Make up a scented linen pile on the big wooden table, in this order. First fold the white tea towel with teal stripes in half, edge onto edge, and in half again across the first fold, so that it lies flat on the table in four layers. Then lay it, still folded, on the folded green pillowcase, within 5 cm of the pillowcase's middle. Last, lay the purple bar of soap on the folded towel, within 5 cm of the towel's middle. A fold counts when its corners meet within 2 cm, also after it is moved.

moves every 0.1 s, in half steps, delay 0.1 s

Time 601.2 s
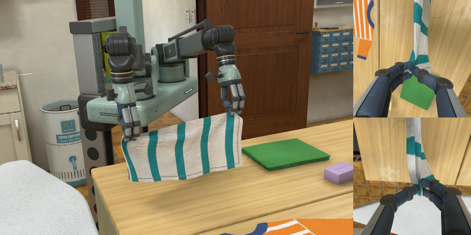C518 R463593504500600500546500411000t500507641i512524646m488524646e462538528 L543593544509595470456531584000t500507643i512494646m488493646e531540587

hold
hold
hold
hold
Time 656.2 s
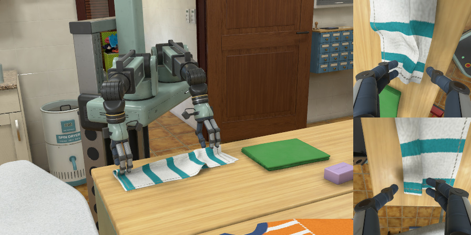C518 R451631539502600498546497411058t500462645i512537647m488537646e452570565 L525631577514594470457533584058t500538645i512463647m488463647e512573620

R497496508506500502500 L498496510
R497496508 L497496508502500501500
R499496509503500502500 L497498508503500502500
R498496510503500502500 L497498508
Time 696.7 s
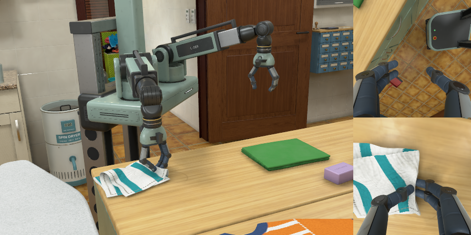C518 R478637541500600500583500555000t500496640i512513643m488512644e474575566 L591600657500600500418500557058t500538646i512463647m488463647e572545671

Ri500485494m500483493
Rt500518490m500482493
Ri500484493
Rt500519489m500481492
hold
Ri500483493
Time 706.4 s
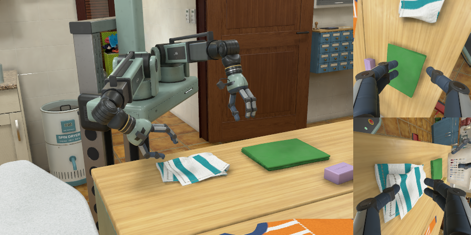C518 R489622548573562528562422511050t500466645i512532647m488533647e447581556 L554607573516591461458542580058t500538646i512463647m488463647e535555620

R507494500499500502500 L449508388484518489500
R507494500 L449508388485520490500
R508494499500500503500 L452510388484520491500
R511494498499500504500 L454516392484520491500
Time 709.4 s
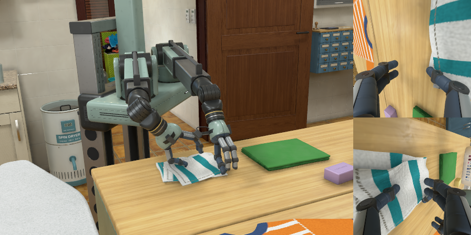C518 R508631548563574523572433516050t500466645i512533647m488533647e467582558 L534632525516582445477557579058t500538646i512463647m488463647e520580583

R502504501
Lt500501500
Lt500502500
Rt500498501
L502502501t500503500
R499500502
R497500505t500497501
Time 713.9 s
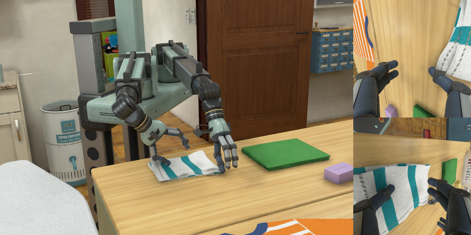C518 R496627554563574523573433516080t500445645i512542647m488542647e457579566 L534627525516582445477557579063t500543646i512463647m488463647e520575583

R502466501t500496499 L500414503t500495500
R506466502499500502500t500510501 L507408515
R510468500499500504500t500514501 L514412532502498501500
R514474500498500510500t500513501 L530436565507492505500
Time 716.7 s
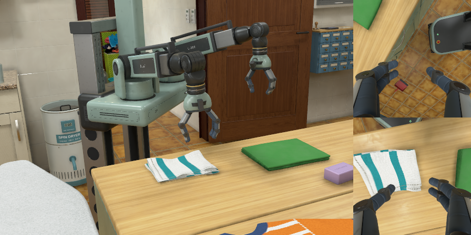C518 R517613550504600502597496522070t500455645i512542647m488542647e504556570 L589600651502600496420504560058t500538645i512463647m488463647e569545669

R507496500 L515498538
hold
hold
hold
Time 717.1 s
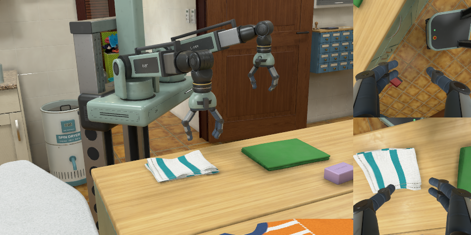C518 R519613549500600500598500522070t500455645i512542647m488542647e506555570 L592600658500600500418500557058t500538645i512463647m488463647e572545672

hold
hold
L498500499
hold
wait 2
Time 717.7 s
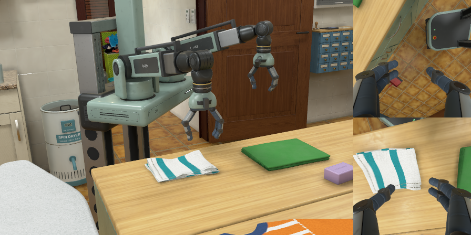C518 R519613549500600500598500522070t500455645i512542647m488542647e506555570 L591600658500600500418500557058t500538645i512463647m488463647e571545671

R496528509500490500500t500499500i500501500m500502500
R491558516500482500500
R488576521500478500500m500501500
R490574518500480500500i500501500
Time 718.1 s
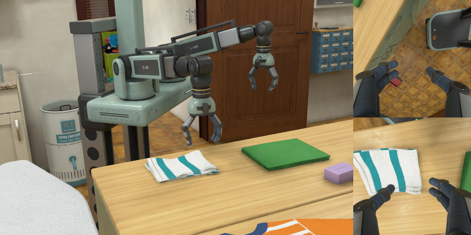C518 R517621552500600501595500530072t500455645i512543647m488544647e504562572 L591600658500600500418500557058t500538645i512463647m488463647e571545671

R493568510
R497560505
R499546502
R500534500
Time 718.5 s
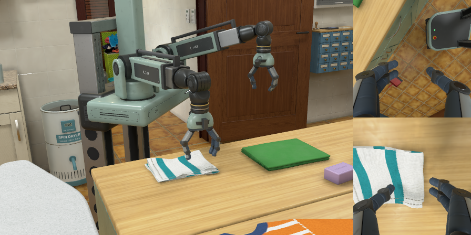C518 R516632553500600501594500535072t500455645i512543647m488544647e503571574 L591600658500600500418500557058t500538645i512463647m488463647e571545671

R502526501
R502522501
hold
R500504500
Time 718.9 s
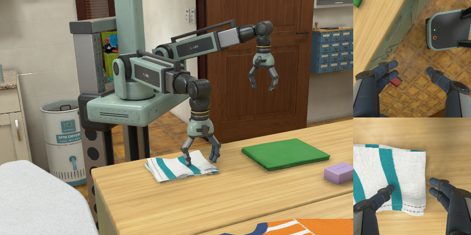C518 R516637553500600501594500535072t500454645i512543647m488544647e503574574 L591600658500600500418500557058t500538645i512463647m488463647e571545671

R500500500t500501500
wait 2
R500502500t500512500i500488500m500488500
R497504500
R496504499t500512500i500488500m500488500
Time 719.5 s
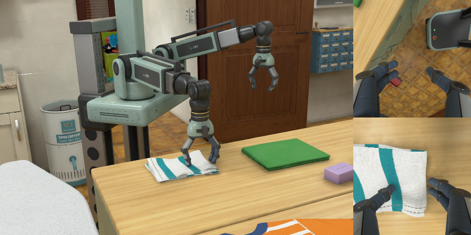C518 R516637553499600500594501535060t500460645i512536647m488536647e503574574 L591600658500600500418500557058t500538645i512463647m488463647e571545671

R494504498t500506499i500496499m500496499
R494504498t500519496i500487497m500487497 L503500500
R494504498t500530491i500479494m500479494
R496502499t500532489i500476493m500476493
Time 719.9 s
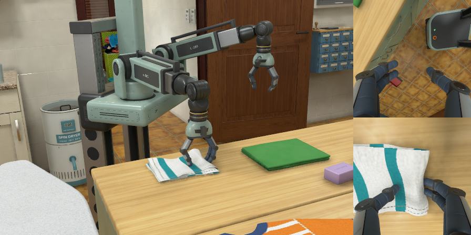C518 R515637552499600500594501535032t500475642i512524645m488524644e502575574 L591600658500600500418500557058t500538645i512463647m488463647e571545671

R494502498t500523492i500481495m500481495
R494500498t500509499i500490499m500490499
R494500498t500500503i500496501m500496501
R492500497t500497504i500498501m500498501
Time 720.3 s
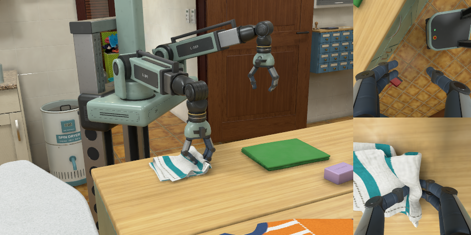C518 R514637552500600500594500535009t500489639i512515644m488515644e501575573 L591600658500600500418500557058t500538645i512463647m488463647e571545671

R492500497t500496504i500499501m500498501
Rt500496504i500500501m500499501
Rt500496503m500499501
Rt500496502
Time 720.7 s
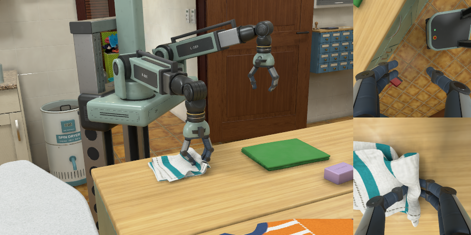C518 R513637552500600500594500535013t500486643i512516646m488516646e501575573 L591600658500600500418500557058t500538645i512463647m488463647e571545671

R498502499t500496502i500499500
Rt500496502m500499500
Rt500498502i500498500m500498500
R498502499t500507498i500490497m500491497
R497502498t500517492i500482493m500482493
R494502498t500523487i500477490m500477490
R494500498t500523488
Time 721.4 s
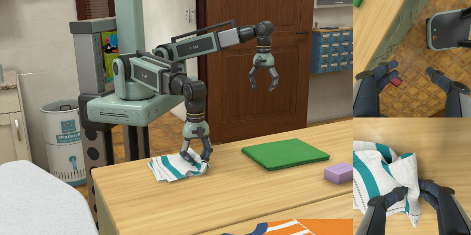C518 R512637551500600500594500535007t500488642i512512645m488513645e500575573 L591600658500600500418500557058t500538645i512463647m488463647e571545671

R494500498
R494500498
hold
hold
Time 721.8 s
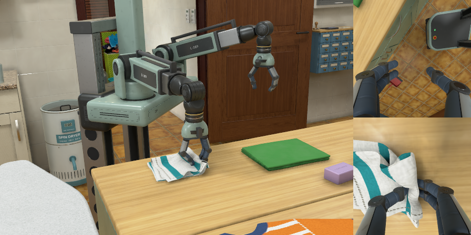C518 R512637551500600501594500535006t500489642i512511645m488513645e500575573 L591600658500600500418500557058t500538645i512463647m488463647e571545671

hold
R504482501
R512464501
R523452502
R534452504500502500500t500522488m500479491
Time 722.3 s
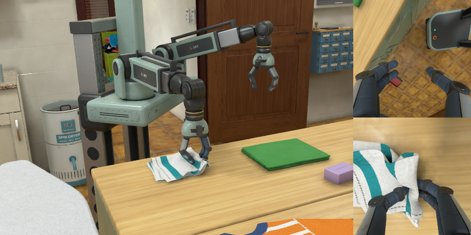C518 R513632551500600501594500535005t500489642i512510644m488512645e501571573 L591600658500600500418500557058t500538645i512463647m488463647e571545671

R553458508500508500500
R571468511500512500500
R585480511500512500500i500481491
R590488512500510500500
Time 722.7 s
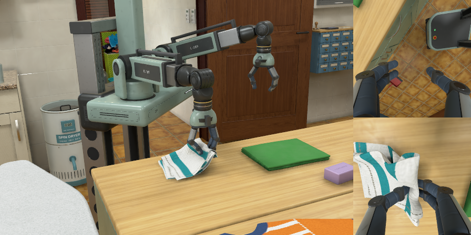C518 R523627552500600500595500531005t500489642i512510644m488512646e511566573 L591600658500600500418500557058t500538645i512463647m488463647e571545671

R590494514500508500500m500479490
R589496516498506499500
R589496516498506499500
R591496517
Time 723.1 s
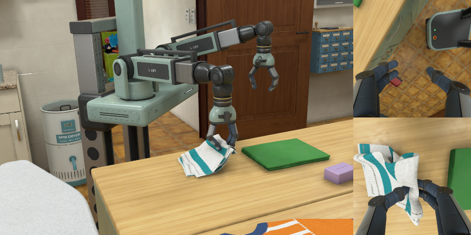C518 R539626555500600500597500526005t500489643i512510644m488512646e524566574 L592600658500600500418500557058t500538645i512463647m488463647e571545671

R589496519500504500500
R589496519
R588498518501504498500
R587498519
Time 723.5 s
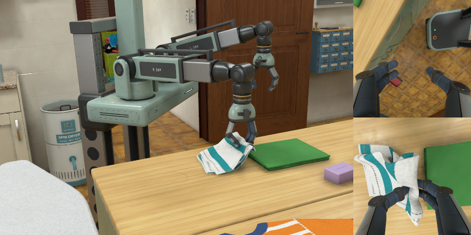C518 R557625558499600500597501523005t500489643i512510644m488512646e539565575 L592600658500600500418500557058t500538645i512463647m488463647e571545671

R587498519
R585496521
R584498520
R582498519
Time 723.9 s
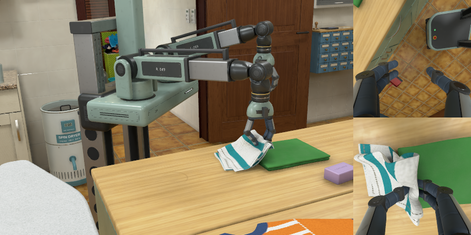C518 R573625562500600500597500523005t500489643i512510644m488512646e553565576 L592600658500600500418500557058t500538645i512463647m488463647e571545671

R579500519500502500500
R576500517
R573500517
R572502516
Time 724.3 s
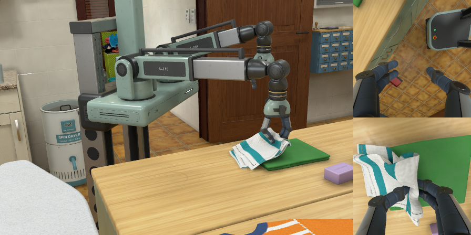C518 R585626564499600500598501522005t500489643i512510644m488512646e566565578 L592600658500600500418500557058t500538645i512463647m488463647e571545671

R567504516
R561506514
R557508513
R551510511500502497500
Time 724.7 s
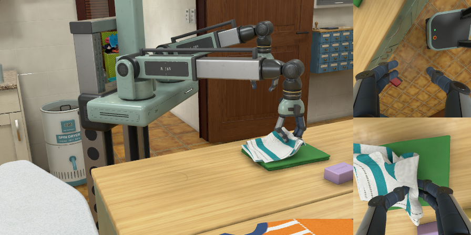C518 R598627567499600500598501522005t500489643i512510644m488512646e577566579 L592600658500600500418500557058t500538645i512463647m488463647e571545671

R545512509
R534514507
R521510505500500500500
hold
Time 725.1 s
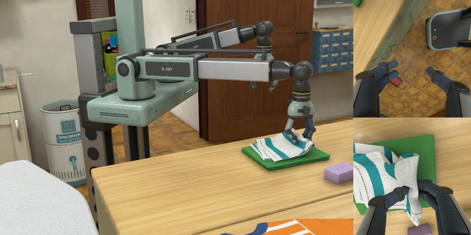C518 R605629568500600500598500521005t500489643i512510644m488512646e583568580 L592600658500600500418500557058t500538645i512463647m488463647e571545671

hold
hold
R502498501i500482492m500480490
R504498501t500511494i500493496m500491495
R506498502t500489501i500513501m500512500
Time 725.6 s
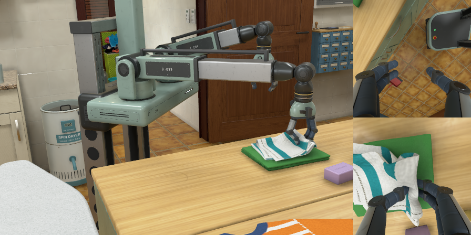C518 R606629569500600500598500521007t500488643i512511645m488513646e584568580 L592600658500600500418500557058t500538645i512463647m488463647e571545671

R506496502t500472503i500528502m500526501
R506496502t500470503i500530502m500528501
R504496501t500476502i500523501
R504496501t500491500i500510500m500509500
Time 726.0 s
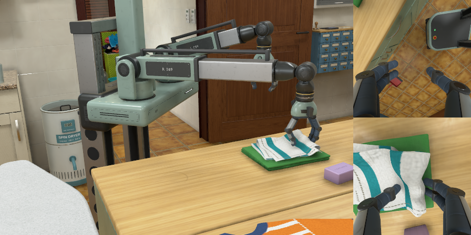C518 R607629569500600500598500521060t500460646i512538647m488538647e585568580 L592600658500600500418500557058t500538645i512463647m488463647e571545671

R506496502i500502500
R506496502
R506496502
R506494502
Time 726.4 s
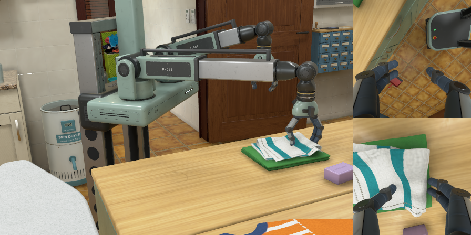C518 R608629569500600500598500521065t500458645i512540647m488540647e586568581 L592600658500600500418500557058t500538645i512463647m488463647e571545671

R506492502
R508490503
R510486502
R510482502
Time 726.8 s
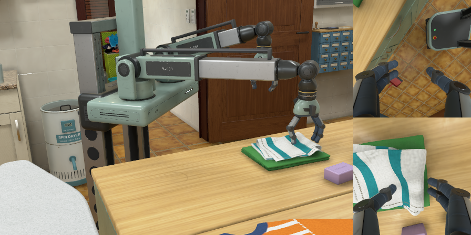C518 R610627569500600500598500521065t500458645i512540647m488540647e587567581 L592600658500600500418500557058t500538645i512463647m488463647e571545671

R510480502
R508472503
R508460503
R503448500
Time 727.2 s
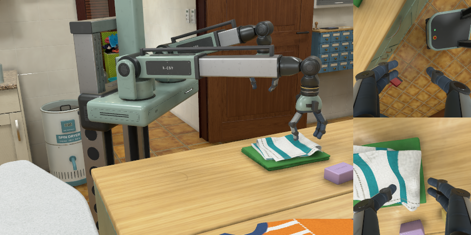C518 R611623570500600500598500521065t500458645i512540647m488540647e589563581 L592600658500600500418500557058t500538645i512463647m488463647e571545671

R494440498
R466448493
R438458488
R414472483
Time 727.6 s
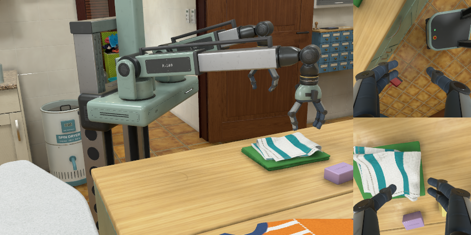C518 R604613568500600500598500521065t500458645i512540647m488540647e584555580 L592600658500600500418500557058t500538645i512463647m488463647e571545671

R411482484500502500500
R438490488
R469496495
hold
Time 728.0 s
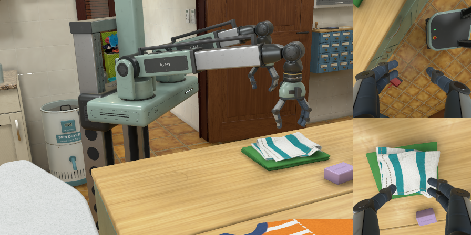C518 R594611566501600500598499520065t500458645i512540647m488540647e573553579 L592600658500600500418500557058t500538645i512463647m488463647e571545671

hold
hold
R499508502504498488500
R497518505507496473500
R494526508510496461500
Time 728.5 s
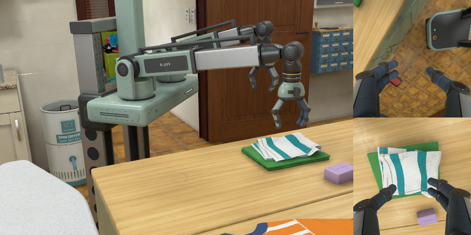C518 R594612567504600501598496521065t500458645i512540647m488540647e569555579 L592600658500600500418500557058t500538645i512463647m488463647e571545671

R495526511510496458500
R496526509510496458500
R495526507509496460500
R497532505507498466500
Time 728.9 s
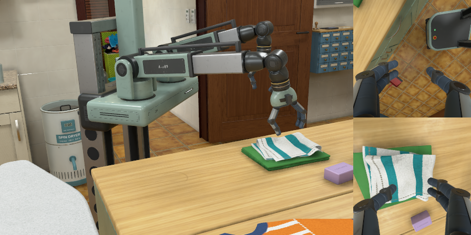C518 R594617568529595508593470522065t500458645i512540647m488540647e554562578 L592600658500600500418500557058t500538645i512463647m488463647e571545671

R497536505504498476500
R498538503502500487500
R499536502
R500530500501500498500
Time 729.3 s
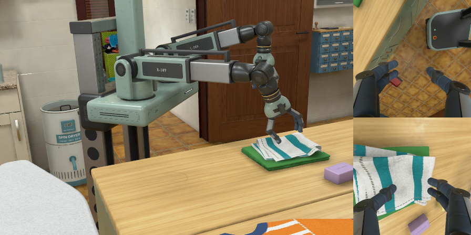C518 R594625569542590511587456522065t500458645i512540647m488540647e548570578 L592600658500600500418500557058t500538645i512463647m488463647e571545671

R500522500
R500512500
hold
hold
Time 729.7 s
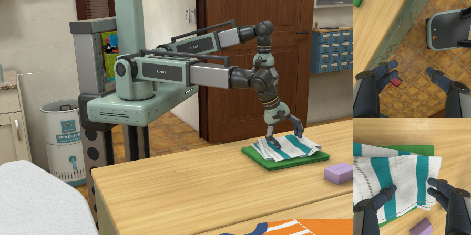C518 R594628569542590511587456522064t500459645i512540647m488540647e548572578 L591600658500600500418500557058t500538645i512463647m488463647e571545671

hold
R497502505
R491500509
R488500511
R486500512
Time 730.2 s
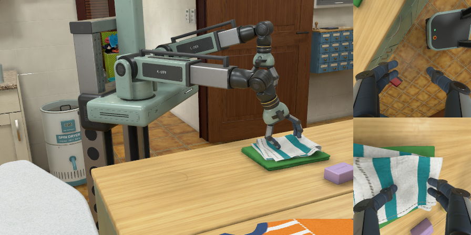C518 R593628570542590511587456522062t500460645i512540647m488540647e547572579 L592600658500600500418500557058t500538645i512463647m488463647e571545671

R486500512
R486500512t500497501
R486500512
R486500512t500496501
